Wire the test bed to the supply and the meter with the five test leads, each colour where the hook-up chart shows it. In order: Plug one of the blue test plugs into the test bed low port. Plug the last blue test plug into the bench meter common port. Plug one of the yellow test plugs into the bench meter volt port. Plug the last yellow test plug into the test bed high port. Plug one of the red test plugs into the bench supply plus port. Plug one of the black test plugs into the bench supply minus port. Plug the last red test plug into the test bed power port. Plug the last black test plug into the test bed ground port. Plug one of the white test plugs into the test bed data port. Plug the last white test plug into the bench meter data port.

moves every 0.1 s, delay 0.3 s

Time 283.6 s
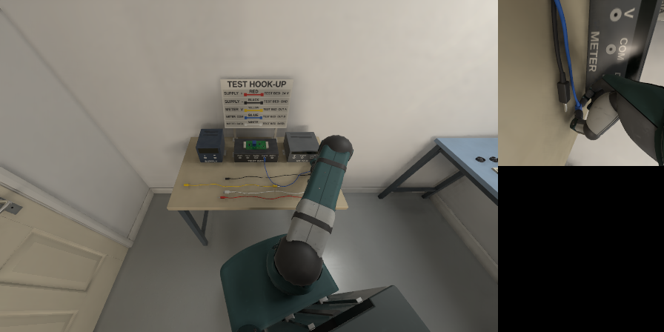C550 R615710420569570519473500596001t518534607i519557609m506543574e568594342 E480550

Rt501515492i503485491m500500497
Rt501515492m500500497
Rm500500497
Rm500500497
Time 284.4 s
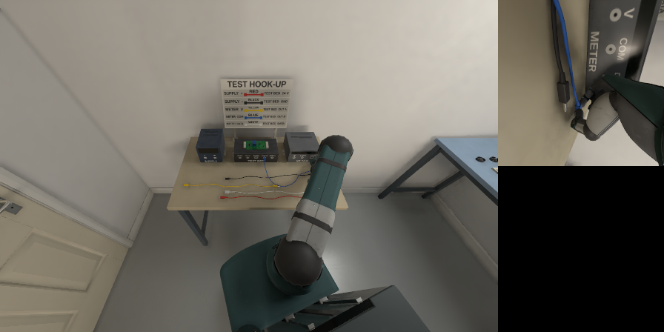C550 R615710420569570519473500596000t518535606i519556608m507543567e568594342 E480550

R491469500493492493500t502515492m500501498
R488475500490487489500
R485483499488484486500
R484488498487483486500
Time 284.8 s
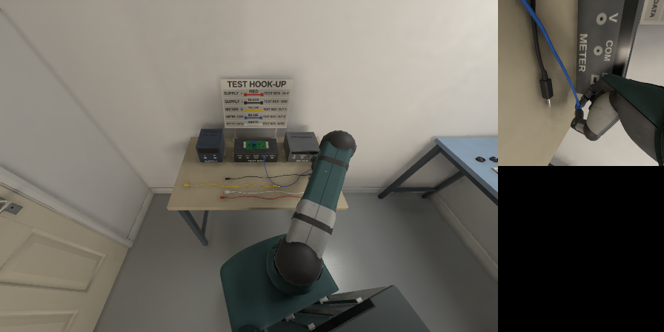C550 R614701420570568520471503596000t517535606i519556608m507543565e566587341 E480550

R484489498487483486500
R484489498487482486500
R484491497487482486500
R483495497488481486500
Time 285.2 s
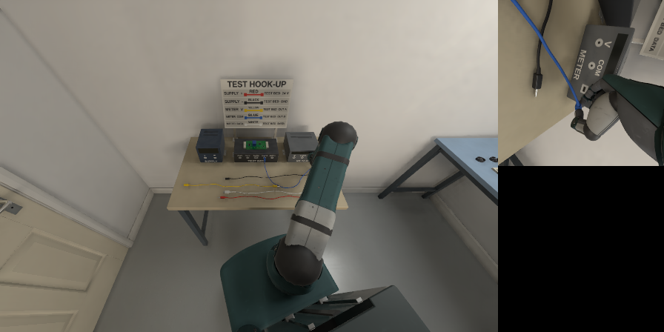C550 R608692419577558525453526584001t517535606i519556608m507544563e562578339 E480550

R484499497488481486500
R485502497489481487500
R484505497489481487500
R484506497489481487500
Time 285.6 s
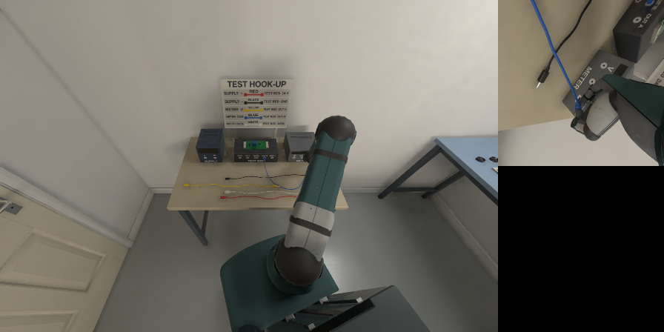C550 R600688419580545540440555558000t517535606i519556608m507544563e557573337 E480550

R485507498489480487500
R486508498490480488500
R486510500491482489500
R489513507493485492500
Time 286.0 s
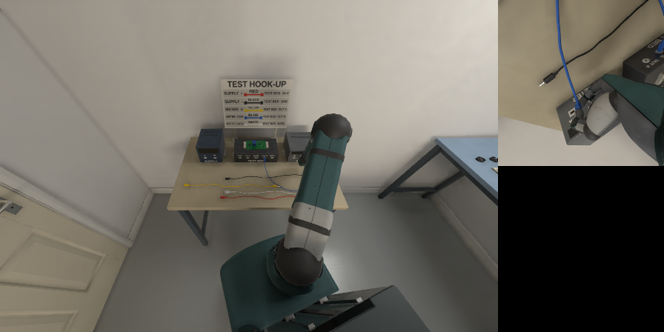C550 R594690418575538554439572533000t517535606i519556608m507544563e555572338 E480550

R492515514494489494500
R495515517497494497500
R498512514499498500500
R500506508
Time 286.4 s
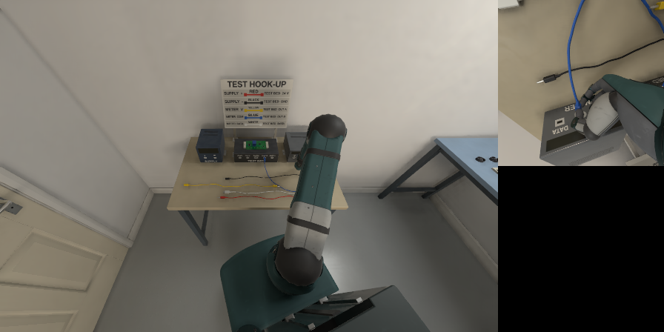C550 R587695420563535569448585505000t517535606i519556608m507544563e553577341 E480550

hold
hold
R499500500
hold
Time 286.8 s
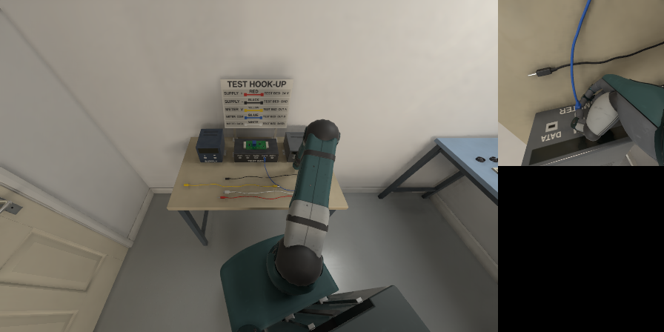C550 R587699425561536571449586501000t517535606i519556608m507544563e552581343 E480550

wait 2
R500500501500499500500
R500501503499498499500
R499501505
R500500505
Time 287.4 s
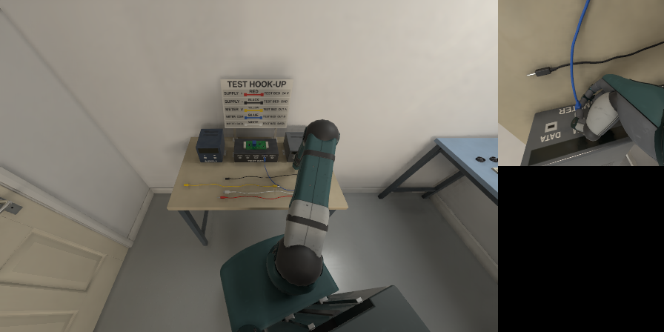C550 R586699425561536571448586501000t517535606i519556608m507544563e552581344 E480550

R500500505
R500500505
R500500506
R500500504
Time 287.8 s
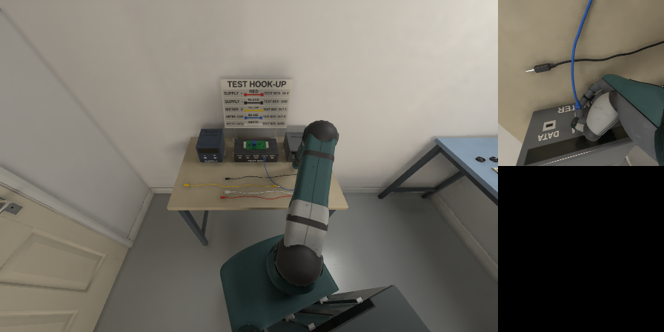C550 R586700427560536571449586500000t517535606i519556608m507544563e552582344 E480550

hold
R500500501499500500500
hold
R500500501500500500500
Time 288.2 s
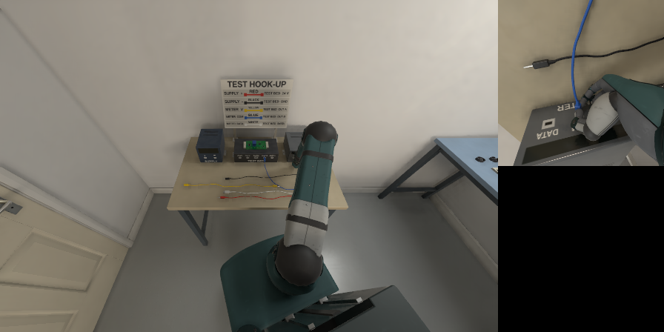C550 R586699429560536571449586500001t518535606i519556608m507544563e552583345 E480550

hold
R501500504
R501500508
R500500510
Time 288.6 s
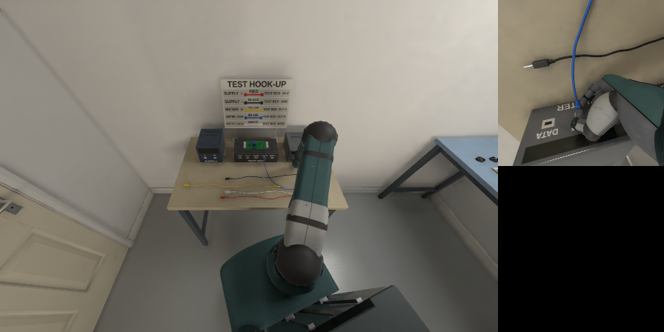C550 R586699429560536571449586499001t518535606i519556608m507544563e552583345 E480550

R500500511
R501500511500500500500
R501500509
R501500508
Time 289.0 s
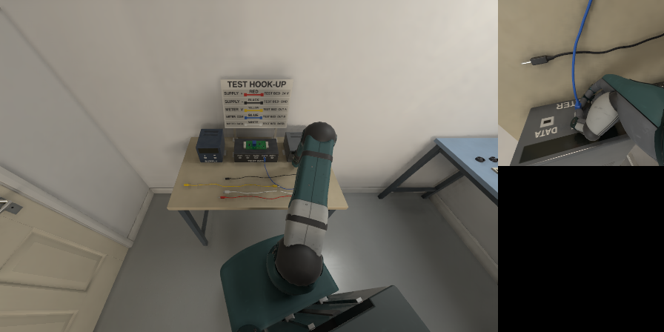C550 R586699431560537571449586499001t518535606i519556608m507544563e552584346 E480550

hold
hold
R501500502
R501500497t501511495i501488493m500501500
R501500496t500504498i500496497m500501500
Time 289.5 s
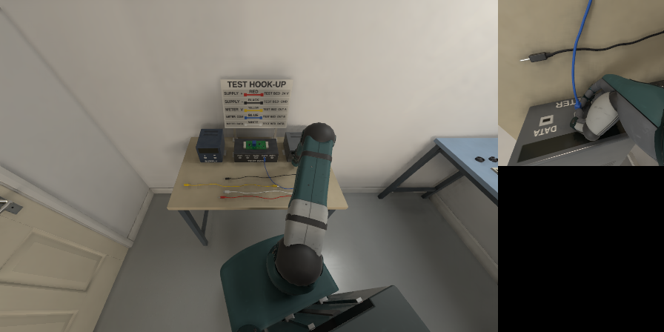C550 R586699433560537571448586499001t519534606i519556608m507544563e552585346 E480550

R501500497t500499500i499501500m500499500
Rt501496501i498504500m500499500
Rt500494501i499505500
Rt499493500i498510499m500499505
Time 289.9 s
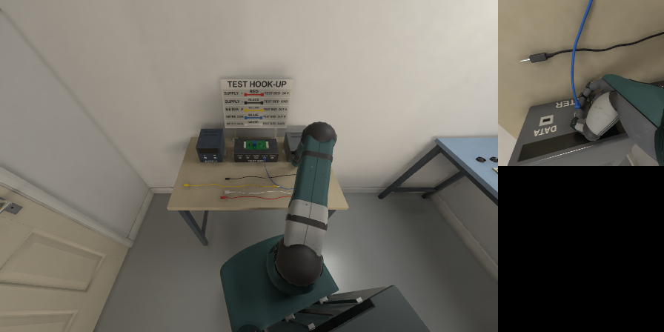C550 R586699431560537571449586499001t518534606i521556608m507545563e552584345 E480550

Rt499497499i498507499m500500506
Rm500500506
R499499499t500501500m500500506
R494497493m500500505
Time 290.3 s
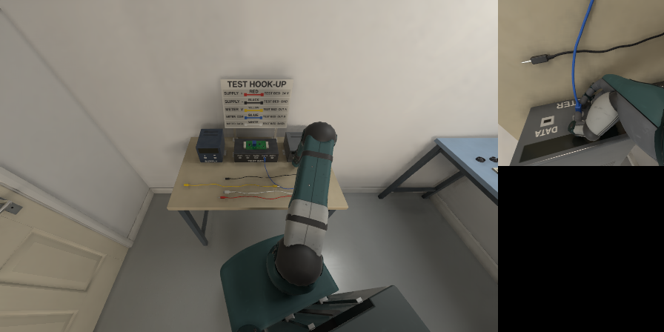C550 R586699431560537571449586499012t518527606i518565608m507543567e552584345 E480550

R489493486500499500500
R487487479
R487482474500500501500
R488478471501505504500
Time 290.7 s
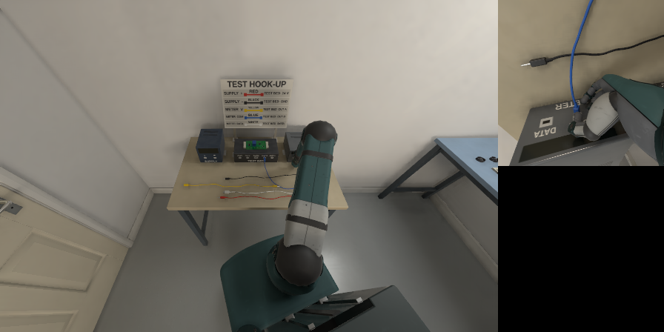C550 R584699428560537571448586499012t518528606i518566607m507543573e551583344 E480550

R488476471503512509500m500500501
R485483476504517513500
R483492483504519515500
R482498487504520516500
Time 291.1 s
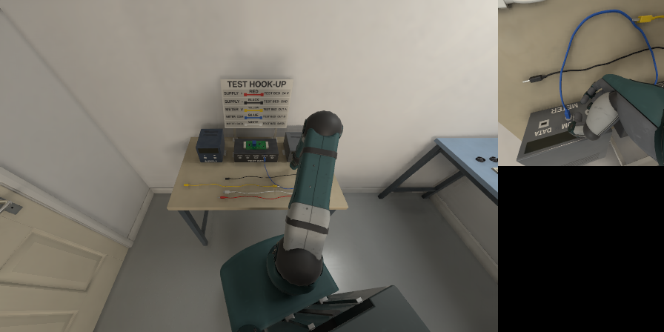C550 R579690417561538569445583503012t518528606i518566607m507544574e549571339 E480550

R481499488505521517500
R481498488505521517500
R481498488504520517500
R481498489504520517500
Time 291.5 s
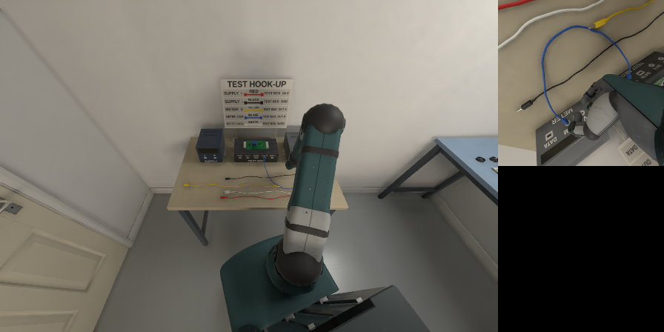C550 R571687408570551551430565530012t518528606i518566607m507544574e544562333 E480550

R482498488504520517500
R482498488503520517500
R482499487503520517500
R483501487504520517500
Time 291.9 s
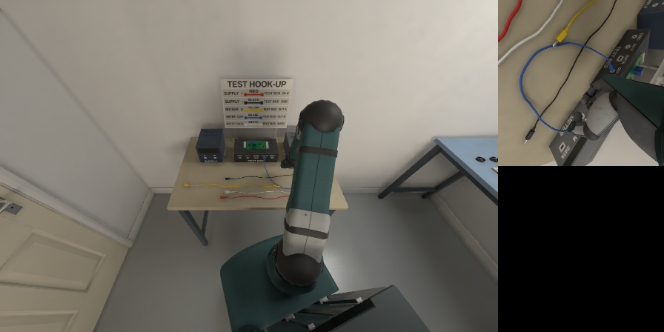C550 R564687403568564535429547552012t518528606i518566607m507544574e542560332 E480550

R484502487504520517500
R484507487503520517500
R484513487503520517500
R484518487503520517500
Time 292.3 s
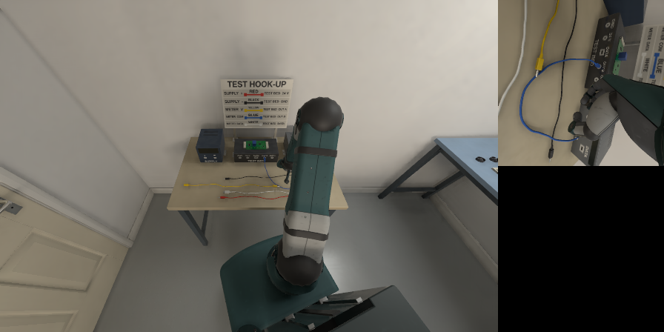C550 R556687396558579519440526575012t518528606i518566607m507544574e539557329 E480550

R485521486503520517500
R486521487503519516500
R487520488502517515500
R489516491502513511500
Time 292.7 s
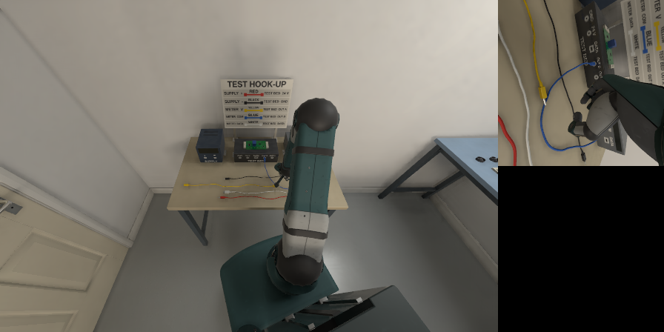C550 R549694390540591508461509592012t518528606i518566607m507544574e538558331 E480550

R492510494501508507500
R496505497500504504500
hold
R500500500
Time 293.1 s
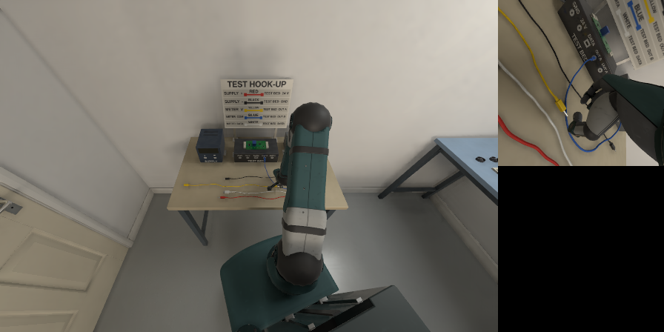C550 R543702385523597504482501598012t518528606i518566607m507544574e537563335 E480550

hold
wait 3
R493507499501497499500
R487513498501495499500
R489515499500496499500
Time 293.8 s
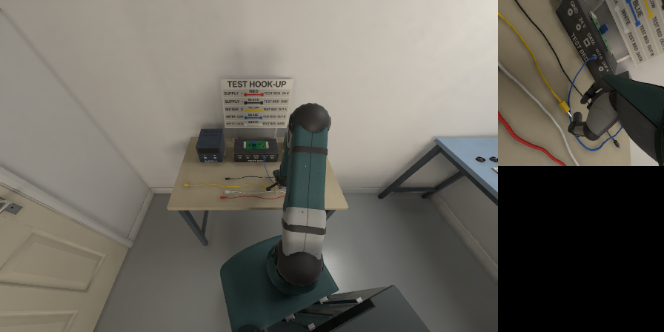C550 R542702385521598503484500599012t518528606i518566607m507544574e537564336 E480550

R494514500
R497512500500499500500
R499510500
R500506500
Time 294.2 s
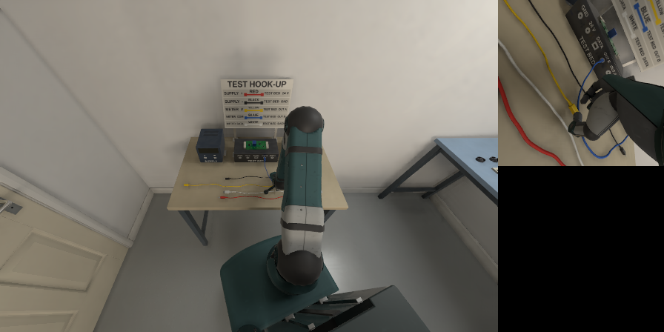C550 R539708384522597505479500598012t518528606i518566607m507544574e535568339 E480550

hold
hold
Rt500505500i500495500
hold
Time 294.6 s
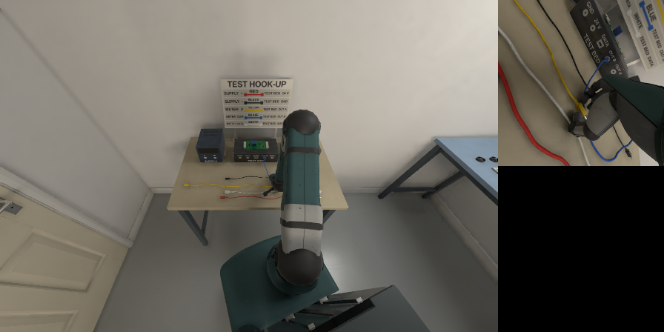C550 R538711384522597505479500598012t518528606i518566607m507544574e535572342 E480550

hold
Ri501495500
Rt500501500
Rt500502500i501495500
Rt500503500i500495500
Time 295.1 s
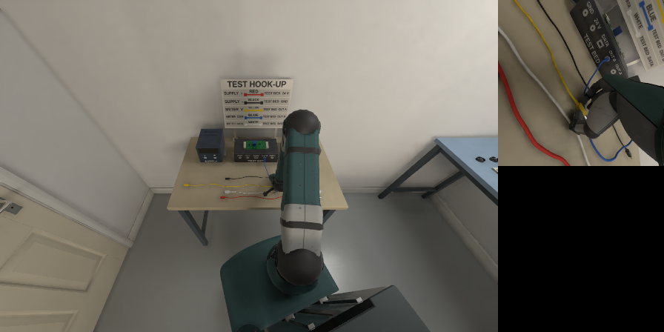C550 R538711384522597505479500598005t518532606i518562607m507544574e535572342 E480550

Rt500501499i500498499
Rt501508496i502492496m500500497
Rt502514492i503487492
Rt502515491i503486491m500500497
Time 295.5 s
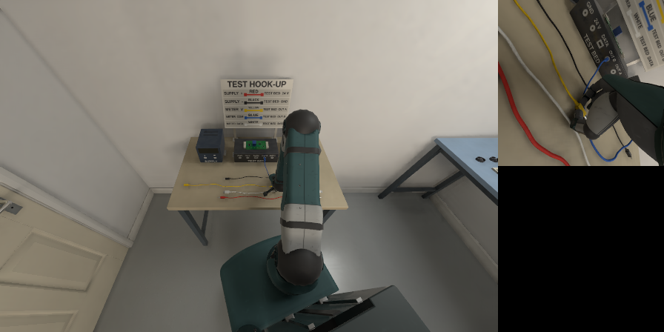C550 R538711385522597505479500598002t518534607i519558608m507544574e535572342 E480550

Rt502515491i503485491m500500497
Rm500500497
Rt502516491m500500497
Rm500500497
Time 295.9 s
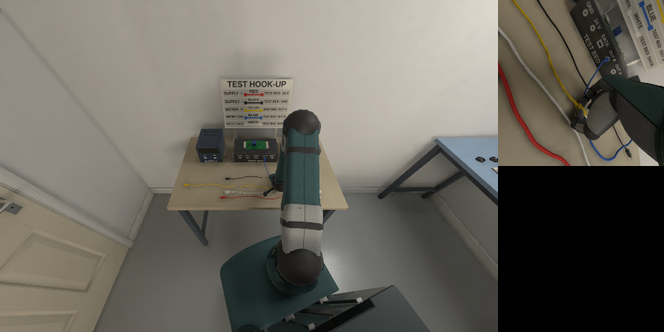C550 R538711384522597505479500598000t518535606i518557608m507544572e535572342 E480550

R499500500
R491499500500497500500m500500497
R482497500500495500500
R479492500500495500500m500500497
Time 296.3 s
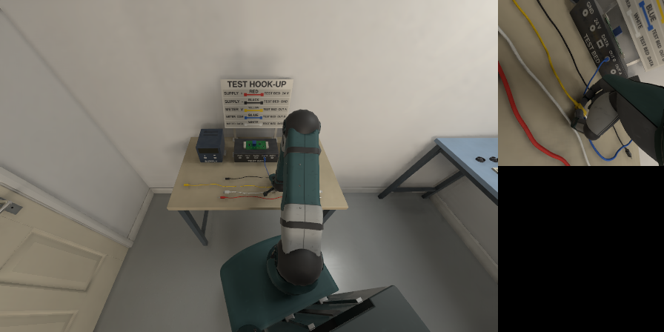C550 R538711384522597505479500598000t517535606i518557608m507544568e535572342 E480550

R481485500500496500500
R488476500500497500500
R495470500m500501499
R498471500
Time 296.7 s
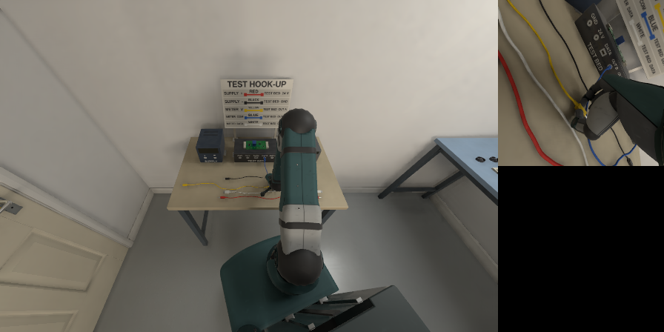C550 R532709384522597506474500596000t517535607i518557608m507544565e532570341 E480550

R499477500
R500488500
hold
hold
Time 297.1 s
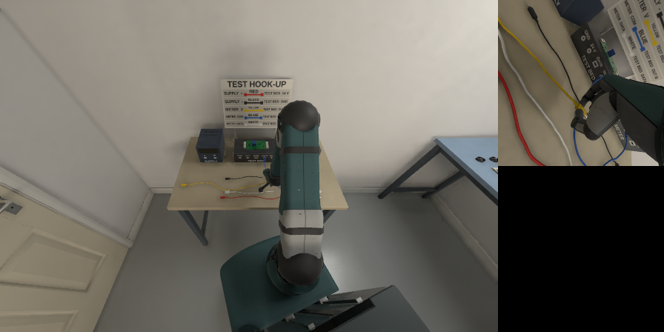C550 R529698385522597507471500596001t517535607i518557608m507545563e529560334 E480550

hold
hold
R506495505498496496500
R512491510495491491500
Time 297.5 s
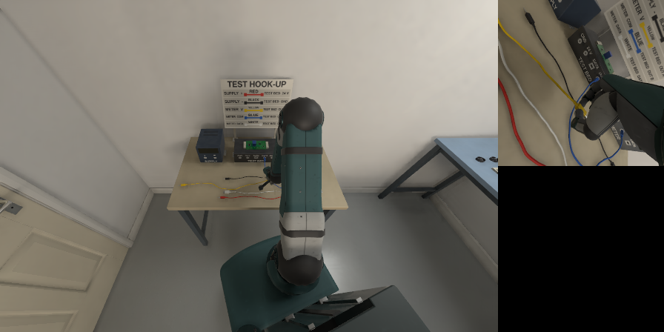C550 R529695384522597507471500596001t517535607i518557608m507545563e529558331 E480550

R519486515492486487500
R525484519490482485500
R527485521489480485500
R527489520489478485500
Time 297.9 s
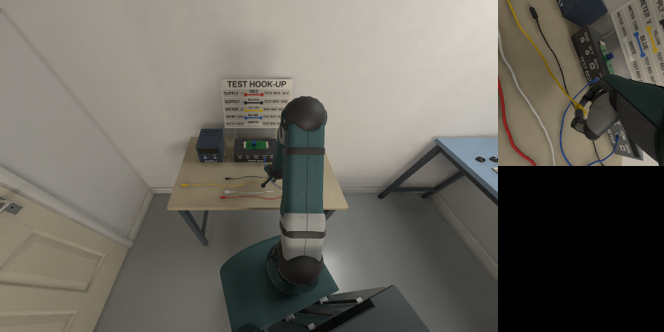C550 R534691388533594504460510591001t517535607i518557608m507545563e531556329 E480550

R528494520489477486500
R529498521489477488500
R529500521489477489500
R529502521488476490500
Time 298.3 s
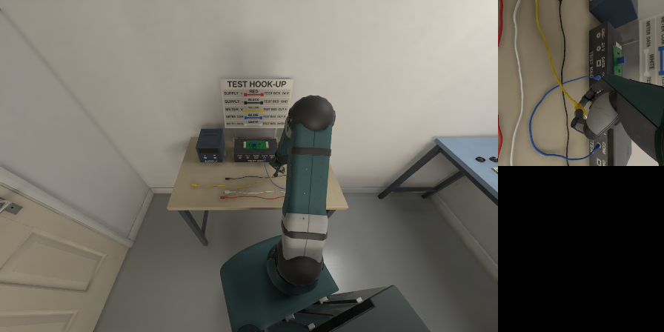C550 R545686396550587503440533573001t517535607i518557608m507545563e534555328 E480550

R530505520488475491500
R530508520489475493500
R530513520489475494500
R528518520490476496500
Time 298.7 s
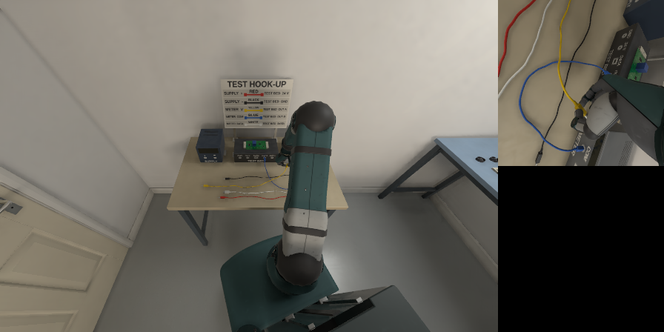C550 R558686406562578508426554541001t517535607i518557608m507545563e538562334 E480550

R522521523492481497500
R516521525494486499500
R508518523
R503514518500498500500
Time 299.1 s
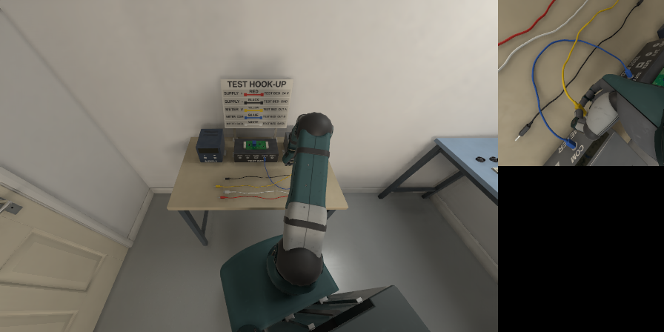C550 R570693415563576519423563503001t517535607i518557608m507545563e544574342 E480550

R500507510
hold
hold
hold
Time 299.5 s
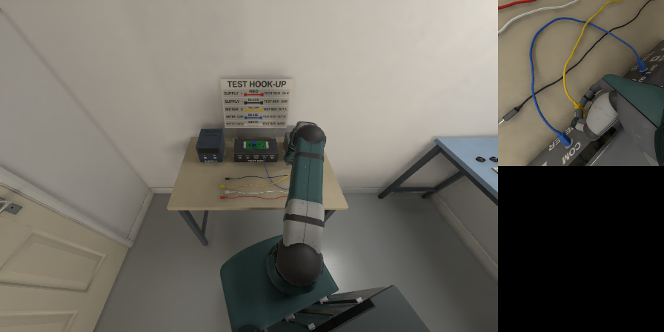C550 R573700424561576521423564493001t517535607i518557608m507545563e547590349 E480550

R500500500
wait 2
R501500500
R502500502500499500500
R502500503
R501500504
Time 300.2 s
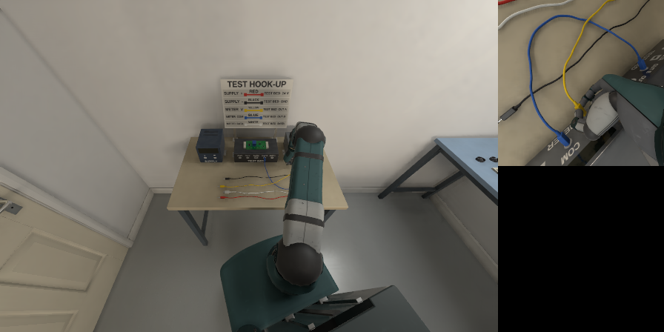C550 R573700424562576521423564494001t517535607i518557608m507545563e547590349 E480550

R500501505
R500500506
R500500505
R500499503500500500500
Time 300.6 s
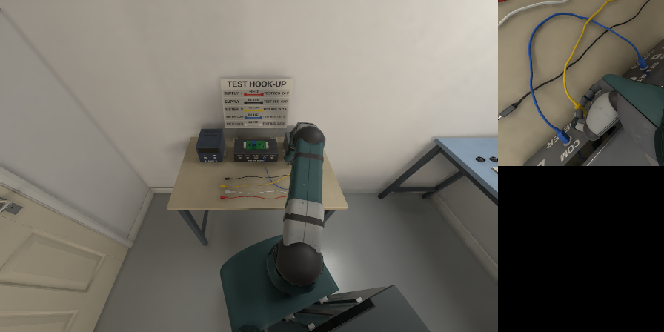C550 R574700426561576522424564493001t517535607i518557608m507545563e547591349 E480550

hold
hold
R501500505
R501499509
